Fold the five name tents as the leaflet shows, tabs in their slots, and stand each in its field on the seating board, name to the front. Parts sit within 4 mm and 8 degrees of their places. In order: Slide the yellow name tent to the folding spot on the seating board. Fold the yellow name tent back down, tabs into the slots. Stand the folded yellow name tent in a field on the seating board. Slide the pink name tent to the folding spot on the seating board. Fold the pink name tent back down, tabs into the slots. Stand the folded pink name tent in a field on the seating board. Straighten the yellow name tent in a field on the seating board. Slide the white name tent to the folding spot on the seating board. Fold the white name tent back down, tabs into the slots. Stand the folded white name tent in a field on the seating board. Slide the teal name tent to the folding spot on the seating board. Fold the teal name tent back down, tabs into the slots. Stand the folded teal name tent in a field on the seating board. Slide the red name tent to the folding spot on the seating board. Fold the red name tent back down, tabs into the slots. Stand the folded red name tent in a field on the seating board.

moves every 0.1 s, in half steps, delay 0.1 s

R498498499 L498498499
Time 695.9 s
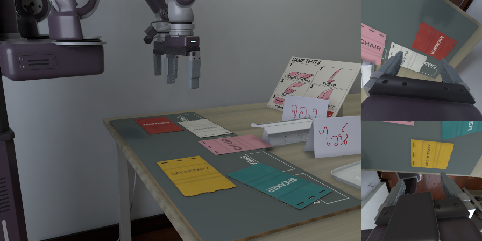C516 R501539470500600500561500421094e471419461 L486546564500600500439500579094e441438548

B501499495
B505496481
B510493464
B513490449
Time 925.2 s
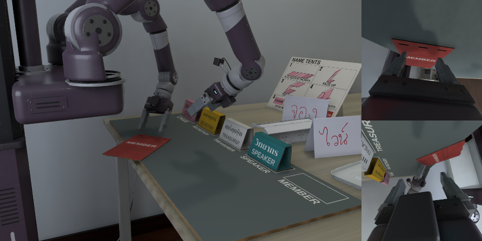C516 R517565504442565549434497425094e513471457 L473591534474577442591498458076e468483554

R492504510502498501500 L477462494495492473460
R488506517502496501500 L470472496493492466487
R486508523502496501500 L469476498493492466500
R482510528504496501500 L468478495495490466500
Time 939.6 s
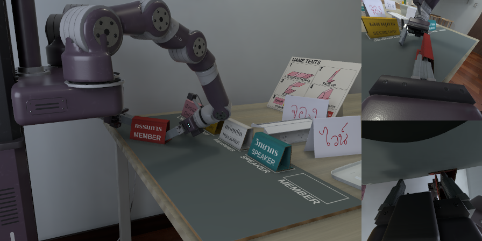C516 R492596540426552543450501413094e505513483 L463587543590519461460500408002e410511586

L501500498
hold
hold
hold
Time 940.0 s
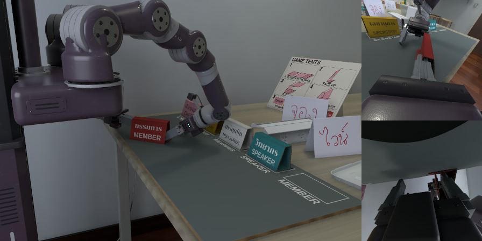C516 R492596540426552543450501413094e505513483 L463587543590519461461500408002e410511586

L501500498
L503500499
hold
L503498499501498498500
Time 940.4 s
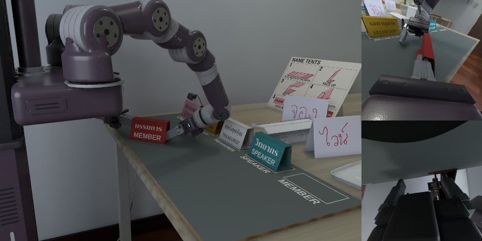C516 R492596540426552543450501413094e505513483 L463588543590519461461500408002e410511586

hold
L501498498
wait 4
L501500498
L501502498
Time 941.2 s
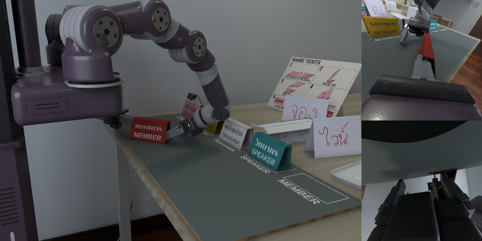C516 R492596540426552543450501413094e505513483 L463588543590519462461501408002e410511586

L501504496
L501504496
L499504496
L499506496
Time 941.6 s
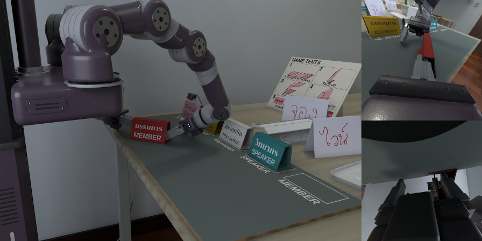C516 R492596540426552543450501413094e505513483 L463588543591519462461501408002e410512586

hold
L499506496
hold
hold
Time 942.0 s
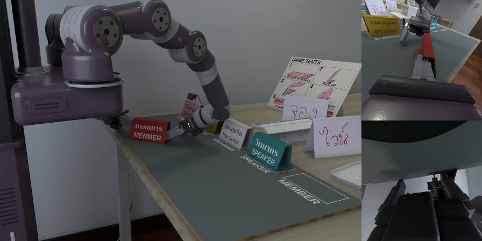C516 R492596540426552543450501413094e506513483 L463589543591519462461500408002e410512586

L499502496
L498500495
L498496495
L498494495
L499494496
L499492497
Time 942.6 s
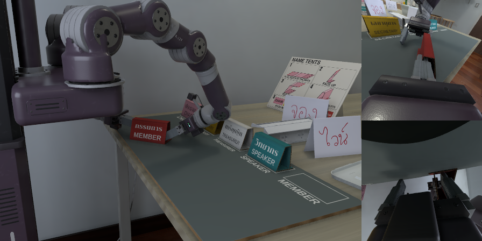C516 R492596540426552543450501413094e505513483 L463588543591519462462501408002e409512586

hold
hold
hold
L499498497
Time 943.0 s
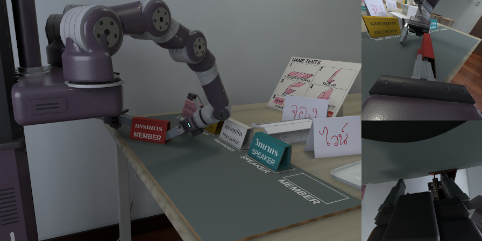C516 R492596540426552543450501413094e505513483 L463588543590520462461501408002e410511586

L499502497497500497514
L501502498498500499508
hold
hold
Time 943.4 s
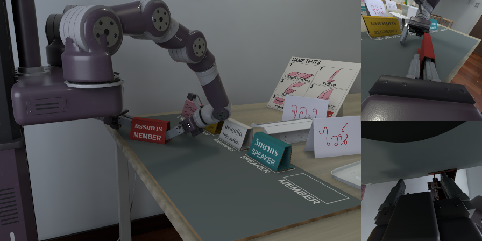C516 R492596540426552543450501413094e505513483 L463588543591520462461501408010e409512586

hold
hold
L496498499
L491498501
L487496502
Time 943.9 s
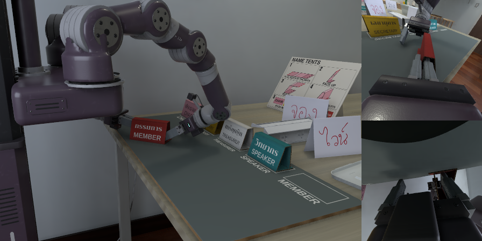C516 R492596540426552543450501413094e505513483 L463588543591519462461500408010e409512586

L479494505
L474494508
L471494509
L473494510
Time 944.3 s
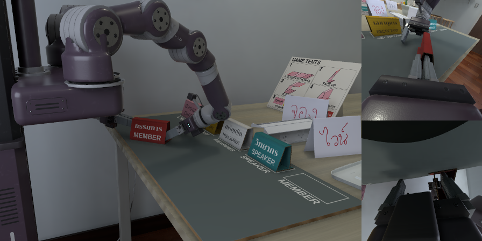C516 R492596540426552543450501413094e505513483 L458587545591519462462500408010e404511586

L476494509
L482494504
L489494501
hold
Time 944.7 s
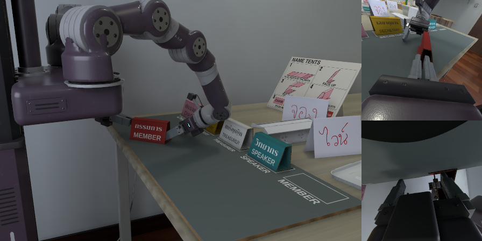C516 R492596540426552543450501413094e505513483 L453586547591519462462501408010e397509586

hold
hold
R500500500 L498498499501500498506
R500496500 L495496502501500498513
R506490496 L488492504
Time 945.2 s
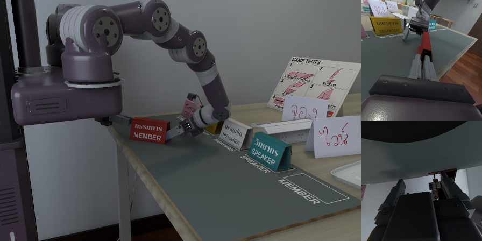C516 R492596540426552543450501413094e505513483 L453586547591519462461501408016e397509586

R514484490 L481490506500500500506
R523480483 L476486509
R527476478 L475484510500500500506
R522462478496498492500 L475484512
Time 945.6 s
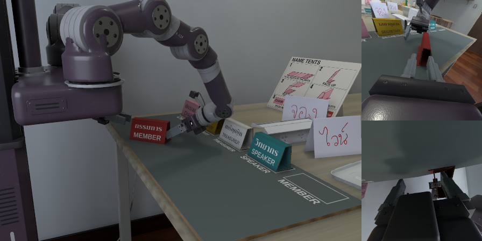C516 R496593538427552544450502413094e508509481 L449584549591519462462501408035e391506585

R511450481493496485500 L475486510500502500506
R495442490488494479500 L473486510
R478442497486492474500 L473484510500500500507
R465448498484492473500 L473484510
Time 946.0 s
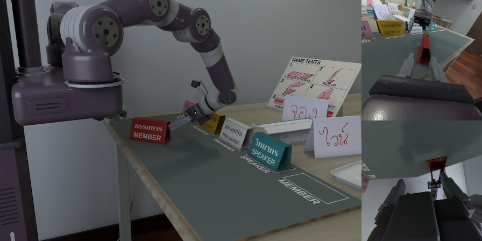C516 R498584535431561540452502412094e507496481 L444581552591519462461501408041e387503584

R455458495486494474500 L476486509500500500506
R446474496487494476500 L478488507
R437486497486494478500 L482488504500500500506
R432492500486494478500 L486490504
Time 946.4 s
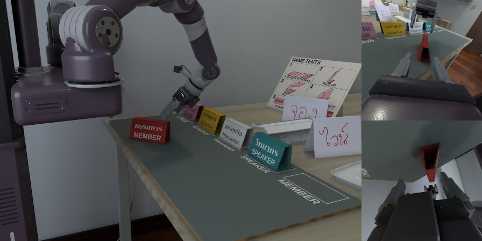C516 R489576535443577530456502410094e496478483 L439579554591519462461500408054e383499583

R432492500488494479500 L489492501
R441492499489494482500
R454492497493496485500
R467494497495496490500 L501498498
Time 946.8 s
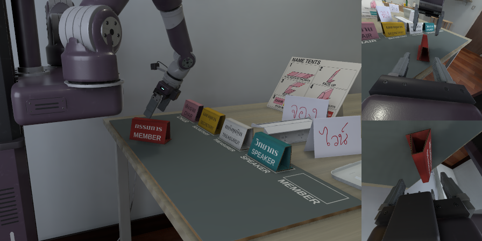C516 R475574535455587520460500408094e483469486 L437577555591519462462500408060e381498582

R475498498496498494500
R487500500498498495500
hold
R499498497500500500500
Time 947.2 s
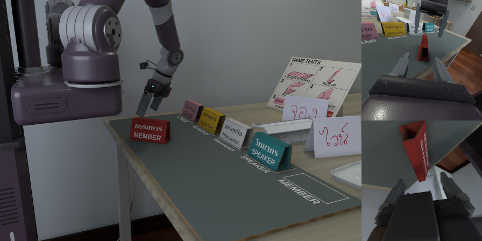C516 R470574536460590517462500408094e478466487 L437577555591519462461500408060e381498582

hold
R501500496500500500490
R501504498
R501510498500500500491
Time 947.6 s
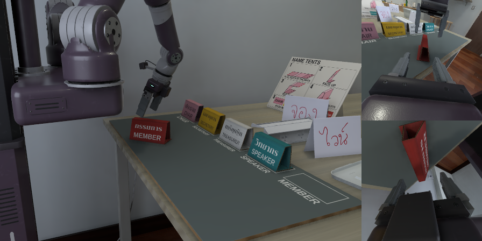C516 R470574535460590517461500408084e478466487 L437577555591519462461500408060e381498582

R501516498
R502520501500500500491
R502526501
R501530498500500500490
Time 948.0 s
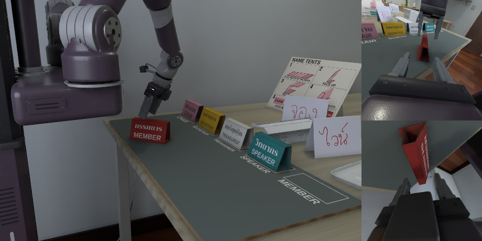C516 R470578536460590516462499408066e479470489 L437577555591519462461500408060e381498582

R501530496
R501524498502500501490
R501518498
R501512498
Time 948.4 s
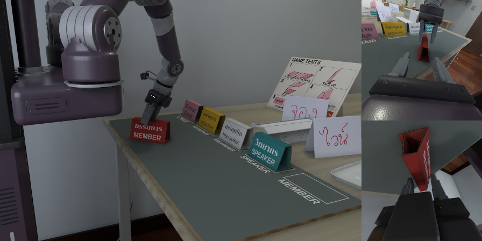C516 R470584536459590516462499408046e480475491 L437577555591519462461500408060e381498582

R501506498
R501502498
hold
hold
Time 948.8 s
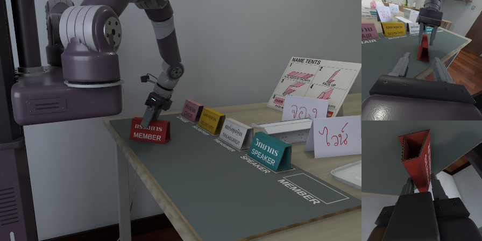C516 R470586536460590516462500408046e480476491 L437577555591519462461500408060e381498582

R499498497500500500497
hold
hold
R501498498500500500497
hold
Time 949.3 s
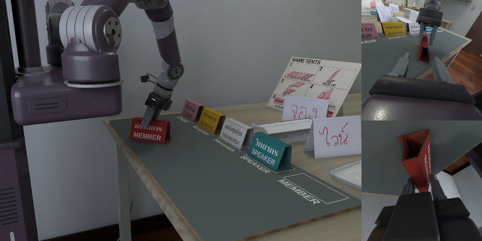C516 R470586536460590516462499408040e480476491 L437577555591519462461500408060e381498582

R501500498500500500497
hold
R499498497500500500497
hold
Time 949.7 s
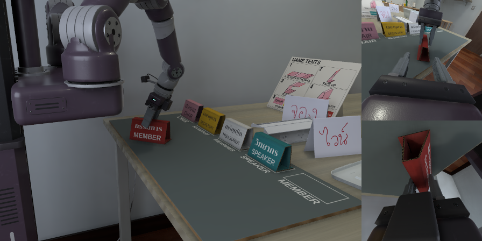C516 R471586536460590516462499408034e480476491 L437577555591519462461500408060e381498582

R499498497500500500497
hold
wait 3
R501486498
R501472496
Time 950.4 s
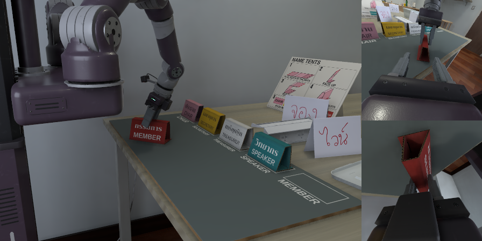C516 R470585536460590516462499408033e480475491 L437577555591519462461500408060e381498582

R509460486500502500500
R521458476500506500500
R540470457500512500500
R558486442500516500500
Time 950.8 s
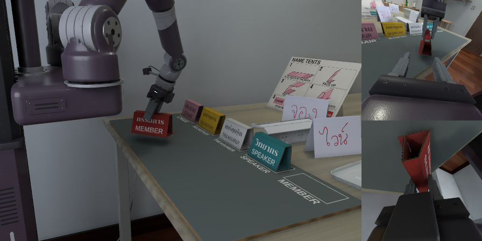C516 R474578532460590518459500409033e480469487 L437577555591519462461500408060e381498582

R567498434500518500500
R570502431500520500500
R570502431500520500500
R570500431498518499500
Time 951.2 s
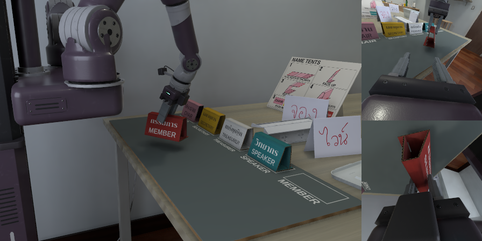C516 R488577519463590524446500416033e489465478 L437577555591519462461500408060e381498582

R568500431498518499500
R567502430499520497500
R564502431499520497500
R564500431498520499500
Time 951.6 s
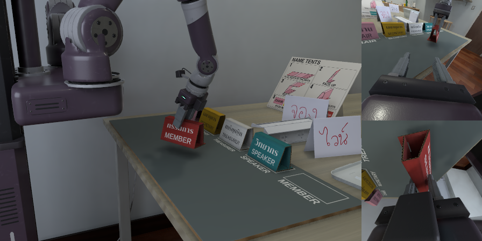C516 R504577503468590529433500426033e499464465 L437577555591519462461500408060e381498582

R565500427498518499500
R565500423498516499500
R563502420500514500500
R562502418500514500500
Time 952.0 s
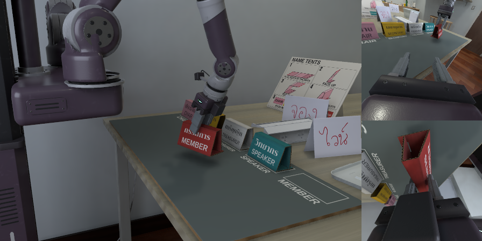C516 R518577487471590533425500434033e507464454 L437577555591519462461500408060e381498582

R560500417498512499500
R559496421499512497500
R561496422499512497500
R558498423498512499500
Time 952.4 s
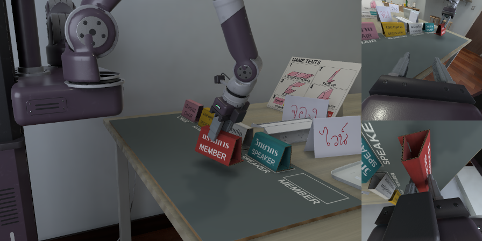C516 R529577472474590536419500441033e511464444 L437577555591519462461500408060e381498582

R559498421498512499500
R557498420498512499500
R558498418498512499500
R560500419498512499500
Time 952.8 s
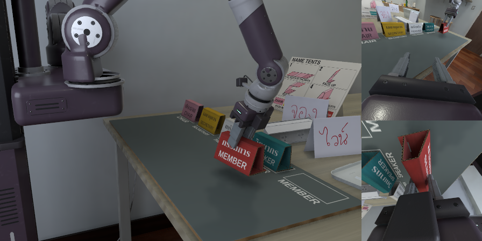C516 R541576456477590537414500448033e516466433 L437577555591519462461500408060e381498582

R561500422498512499500
R562502424498512499500
R563502427501512498500
R566500436501512498500
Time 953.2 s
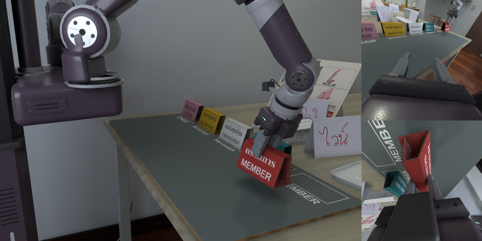C516 R556577438481590540410500457033e522473420 L437577555591519462461500408060e381498582

R577500472498508499500
R589502512498504499500
R592506534
R588508539
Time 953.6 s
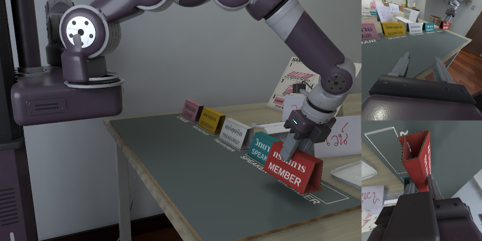C516 R571577436482590540408499461033e526481418 L437577554591519462461500408060e381498582

R576514532
R557520524
R535524514
R519526507
